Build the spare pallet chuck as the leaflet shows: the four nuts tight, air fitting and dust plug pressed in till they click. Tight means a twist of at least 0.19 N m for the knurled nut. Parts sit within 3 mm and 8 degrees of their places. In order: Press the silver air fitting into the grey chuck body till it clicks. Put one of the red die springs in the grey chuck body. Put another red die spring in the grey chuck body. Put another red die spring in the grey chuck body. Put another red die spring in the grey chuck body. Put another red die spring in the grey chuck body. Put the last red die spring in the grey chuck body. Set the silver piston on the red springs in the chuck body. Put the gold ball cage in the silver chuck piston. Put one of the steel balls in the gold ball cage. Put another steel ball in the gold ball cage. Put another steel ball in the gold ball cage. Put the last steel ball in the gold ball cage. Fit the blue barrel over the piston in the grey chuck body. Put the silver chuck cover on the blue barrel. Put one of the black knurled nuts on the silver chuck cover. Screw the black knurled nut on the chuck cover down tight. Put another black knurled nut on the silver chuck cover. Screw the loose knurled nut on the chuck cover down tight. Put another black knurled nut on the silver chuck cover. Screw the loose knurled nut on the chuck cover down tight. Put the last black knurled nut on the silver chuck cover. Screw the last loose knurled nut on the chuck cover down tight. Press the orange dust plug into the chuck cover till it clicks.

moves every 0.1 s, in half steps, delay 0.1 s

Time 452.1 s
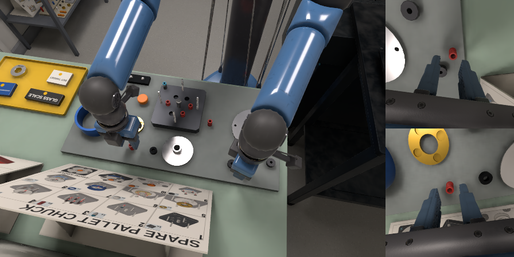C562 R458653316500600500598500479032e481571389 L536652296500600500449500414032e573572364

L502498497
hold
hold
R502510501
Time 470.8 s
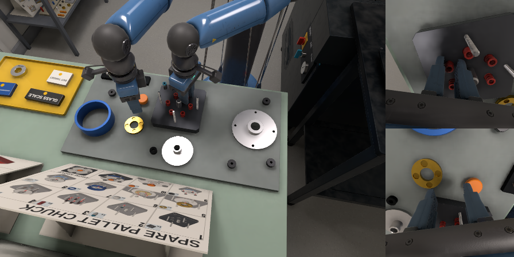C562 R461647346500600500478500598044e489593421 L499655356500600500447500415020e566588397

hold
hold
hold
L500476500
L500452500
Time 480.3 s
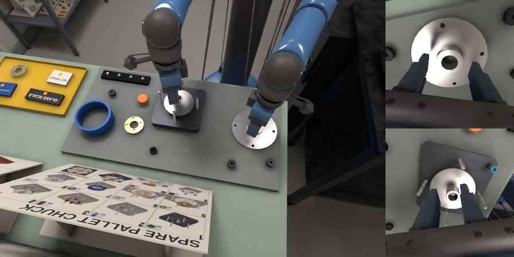C562 R489640348500600500478500597035e497595426 L550653331500600500447500415065e591596399

R394516455500500500540
R398554457500500500540
R413572463499500502540
R439570474499500502540
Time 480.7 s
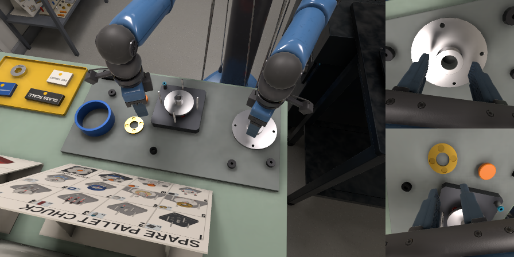C562 R467642338501600500478500598035e489590415 L550653330500600500447500415065e591596399

R465558484499500502540
R485542494499498502530
R497526501
R502512501
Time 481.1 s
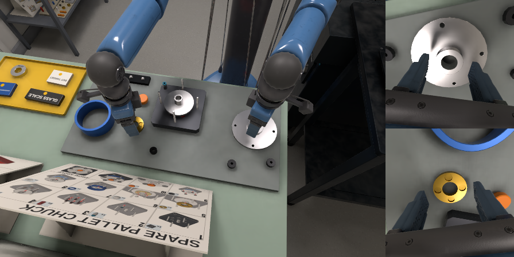C562 R458655334501600501477499597075e485587409 L550653330500600500447500415065e591596399

hold
hold
hold
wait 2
R500508500
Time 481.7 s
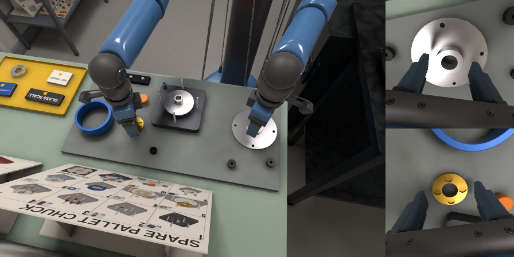C562 R458656335500600500477500597076e485587409 L550653331500600500447500415065e591596399

R500516500
R500518500
R499516502
R499510502
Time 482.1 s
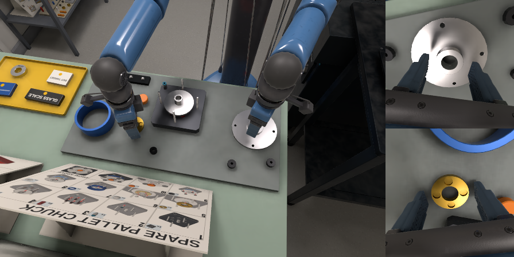C562 R458660335500600500477500597076e485587408 L550653330500600500447500415065e591596399

hold
hold
R502500501500500500470
hold
hold
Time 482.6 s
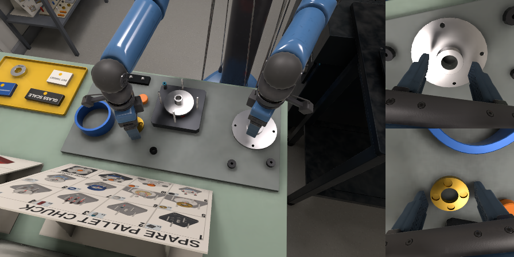C562 R458661335500600500477500597075e485586408 L550653331500600500447500415065e591596399

hold
hold
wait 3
R500484500
R502466501500502500500
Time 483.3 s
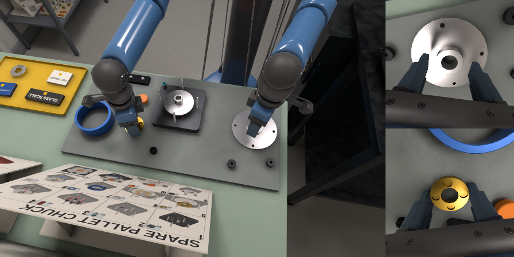C562 R458661335500600500477500597058e485586408 L550653331500600500447500415065e591596399

R513442505500504500500
R530422513500508500500
R558414524500516500500
R580418533500522500500
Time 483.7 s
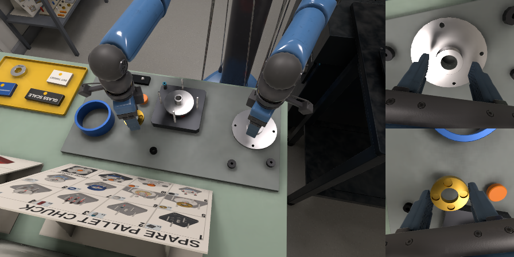C562 R461649336500600500481500598058e487589412 L550653330500600500447500415065e591596399

R593432540500524500500
R594452541501526498500
R587494537501524498500
R574532531503520499500
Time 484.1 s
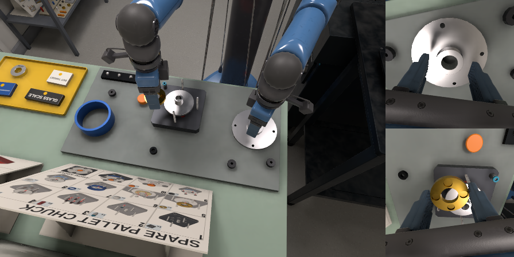C562 R480634344499600499499501600058e495593421 L550653331500600500447500415065e591596399

R553546521501514498500
R530538513501510498500
R514522508
hold
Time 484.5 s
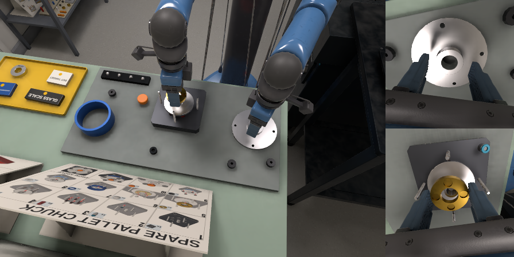C562 R492642349500600501511500599058e498596427 L550653330500600500447500415065e591596399

hold
hold
R500500500
R500504500
R500508500
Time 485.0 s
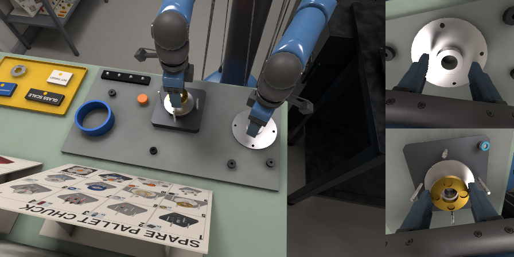C562 R493643349500600501511499599058e498596428 L550653331500600500447500415065e591596399

R500512500
hold
hold
R502498501
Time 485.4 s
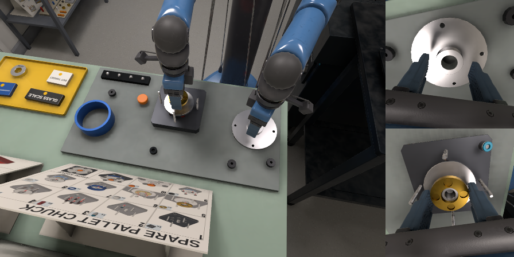C562 R493645349500600501511499599058e498596428 L550653330500600500447500415065e591596399

hold
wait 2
R500510500
R500522500
R500522500
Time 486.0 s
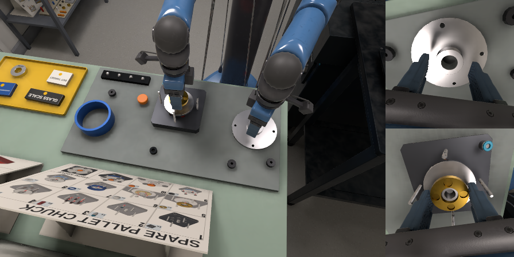C562 R493646349500600501511499599058e499596428 L550653330500600500447500415065e591596399

R500514500498500499510
R500506500498500499508
hold
hold
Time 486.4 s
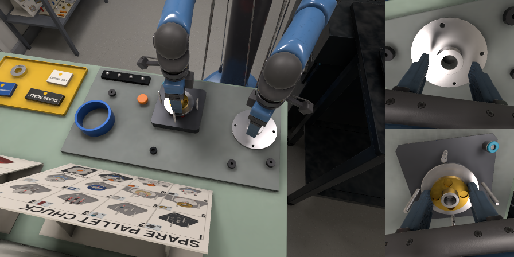C562 R493650349501600500511500599059e498596429 L550653331500600500447500415065e591596399

hold
hold
hold
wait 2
R499476502
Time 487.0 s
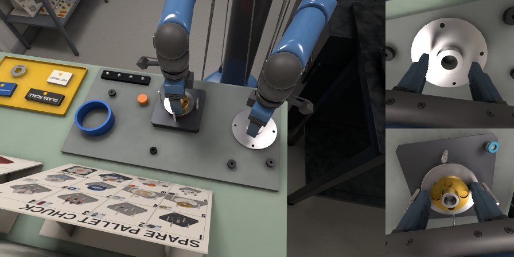C562 R493650349501600500511500599066e498596429 L550653330500600500447500415065e591596399

R498452503
R486440508
R471440518502500501460
R446460534502500501460
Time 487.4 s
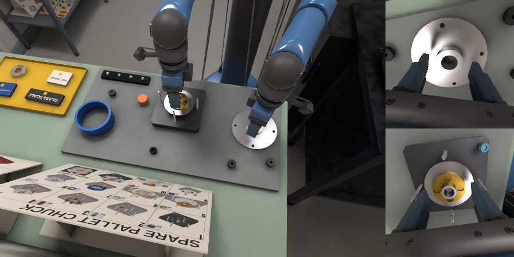C562 R491641350501600500511500599066e498596429 L550653330500600500447500415065e591596399

R425486547500500500460
R413502554
R407512557
R406528559501502503470
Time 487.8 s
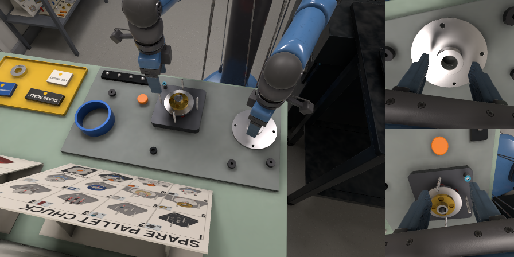C562 R476636359501600500511500599055e496597434 L550653330500600500447500415065e591596399

R407540557
R408546555
R408550555
R417546552
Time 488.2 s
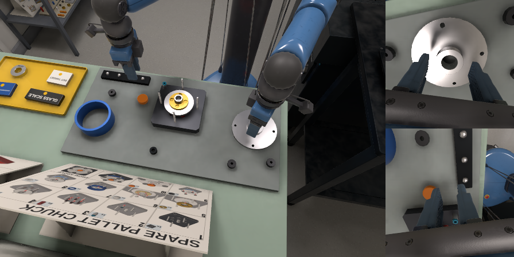C562 R458643371500600500512500599026e494598441 L550653331500600500447500415065e591596399

R428540544
R450528531
R469516517
R486508508
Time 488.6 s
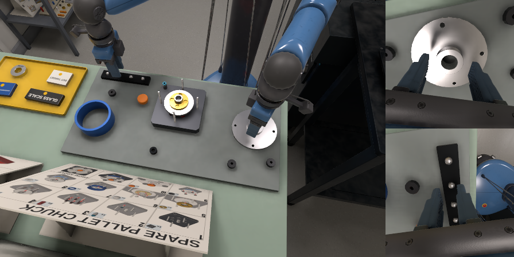C562 R441652381501600500512500599025e492598442 L550653331500600500447500415065e591596399

hold
hold
hold
R501508498
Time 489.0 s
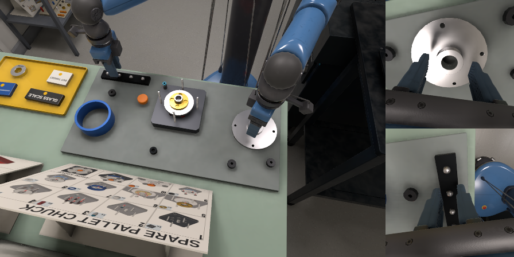C562 R438654383500600500512500599025e492598442 L550653331500600500447500415065e591596399

R501518498
R500520500
R500518500
R500510500
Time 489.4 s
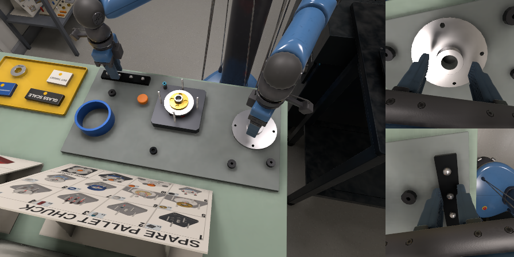C562 R438657383500600500512500599025e492598442 L550653331500600500447500415065e591596399

hold
hold
R500500500500500500475
hold
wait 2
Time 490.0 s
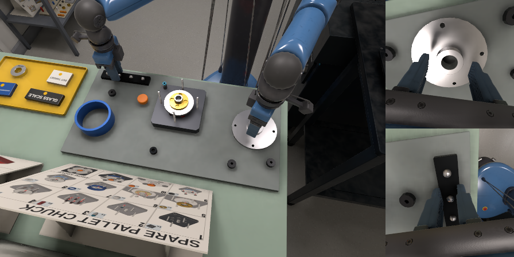C562 R438658382500600500512500599025e492598442 L550653331500600500447500415065e591596399

hold
hold
hold
hold
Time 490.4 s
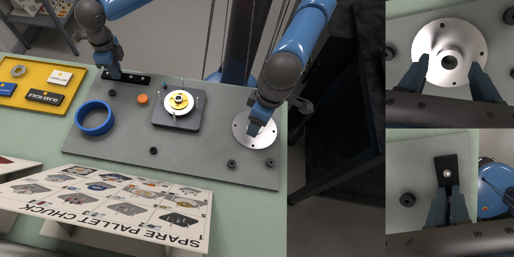C562 R438658382500600500512500599010e492598442 L550653331500600500447500415065e591596399

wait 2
R500490500
R503478499
R514462492
R529452482500502500500
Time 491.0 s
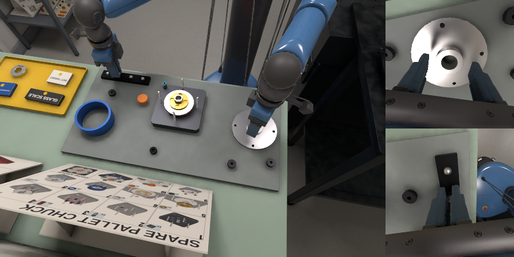C562 R438656382500600500512500599010e492598442 L550653331500600500447500415065e591596399

R552446465
R573446450501502498500
R583450444501504498500
R588456440
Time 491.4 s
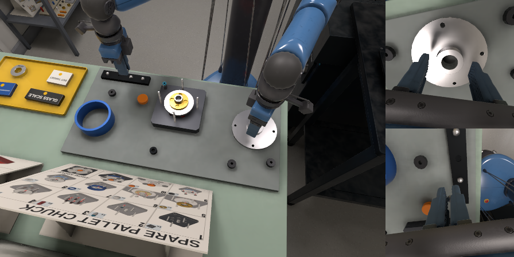C562 R452643373499600500514500599010e493598441 L550653331500600500447500415065e591596399

R588470440499504497500
R588484440499504497500
R587494442498504499500
R582500446
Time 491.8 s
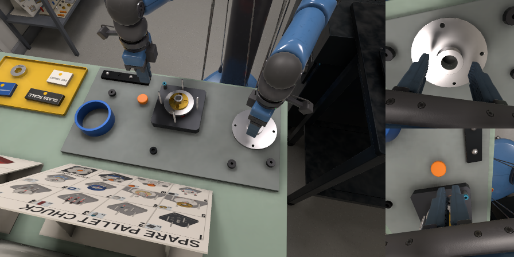C562 R471637360500600500517500599010e494597435 L550653331500600500447500415065e591596399

R567506456498502499500
R550512466
R527522481501502498500
R511530493
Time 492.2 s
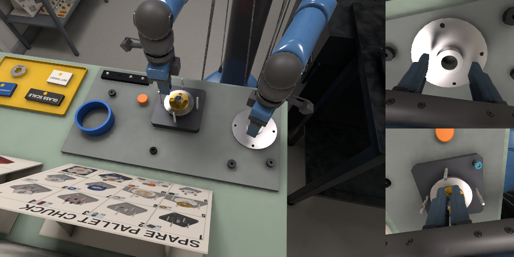C562 R485639351500600500518500598010e497596429 L550653330500600500447500415065e591596399

R504520498
R500506500
hold
hold
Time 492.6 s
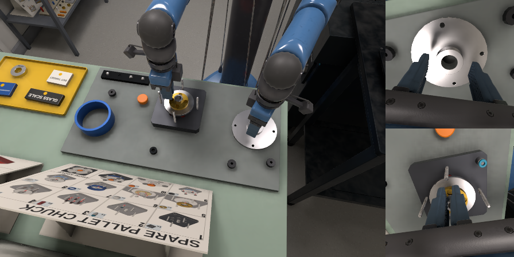C562 R485643351500600500519500598010e497596429 L550653331500600500447500415065e591596399

R500512500
R500524500
R500522500
R500514500500500500510
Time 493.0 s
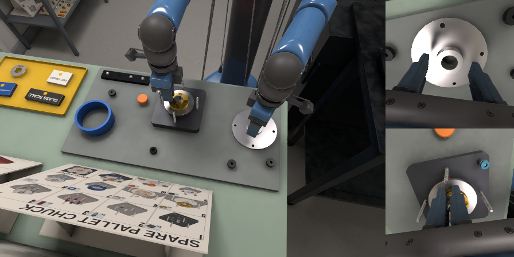C562 R485646351500600501519499598010e497596429 L550653331500600500447500415065e591596399

R500506500498500499508
hold
hold
hold
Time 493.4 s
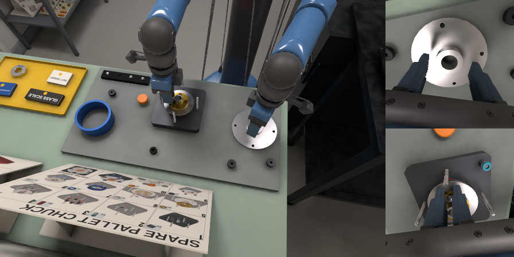C562 R485648351501600500519500598018e497596429 L550653331500600500447500415065e591596399

R500500500
hold
hold
R500476500
R499456502499500502507
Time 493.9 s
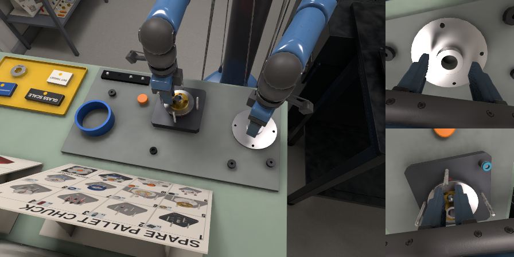C562 R485648351501600500519500598018e497596429 L550653330500600500447500415065e591596399

R491454508
R479462520502498501500
R460478537
R443494550501498498500
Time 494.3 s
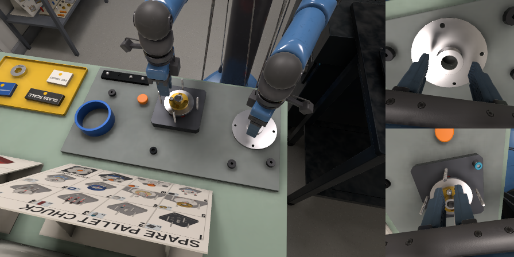C562 R483638353500600500518500598019e496596430 L550653330500600500447500415065e591596399

R434504559500496500500
R433510561500496500500
R432528562500496500500
R433546561502496501500
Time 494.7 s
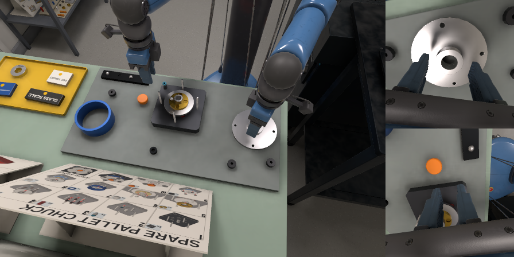C562 R469639365501600500516500599025e495598438 L550653331500600500447500415065e591596399

R440556556501496503500
R450556547499496502500
R465544533
R477526519
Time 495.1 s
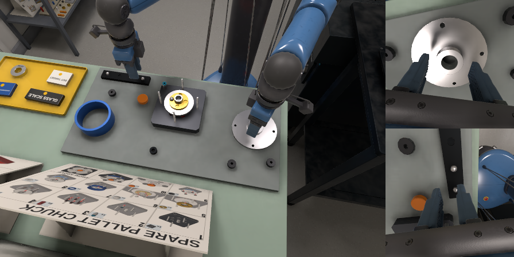C562 R456650377501600500513500599025e497599446 L550653331500600500447500415065e591596399

R491510508
R498502503
R500500500
hold
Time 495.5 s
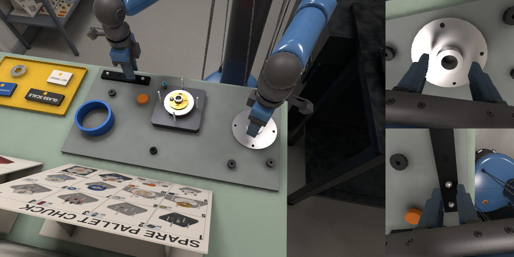C562 R453653380500600500512500599025e497599447 L550653331500600500447500415065e591596399

hold
hold
R500508500
R500518500
R500520500
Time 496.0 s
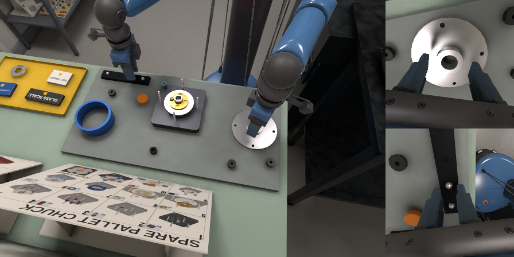C562 R453655380500600500512500599025e497599447 L550653331500600500447500415065e591596399

R499518502
R497510501
R500504500
hold
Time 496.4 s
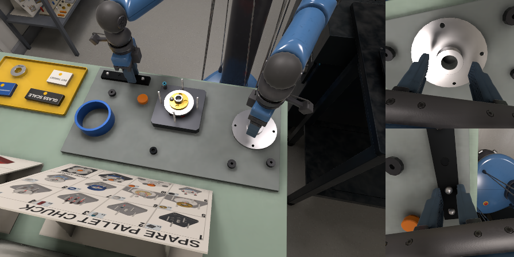C562 R452658380500600500512500599025e497599447 L550653331500600500447500415065e591596399

R500498500500500500475
hold
hold
R502500501
hold
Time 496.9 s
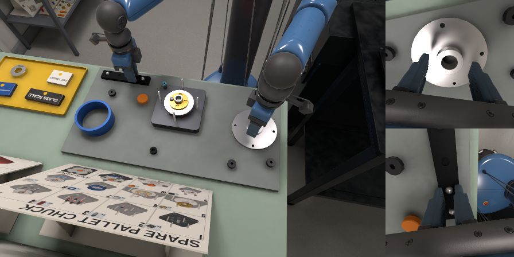C562 R452658380500600500512500599012e497599447 L550653331500600500447500415065e591596399

hold
R500500500
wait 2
R500494500
R503486499500498500500
R513476494500488500500
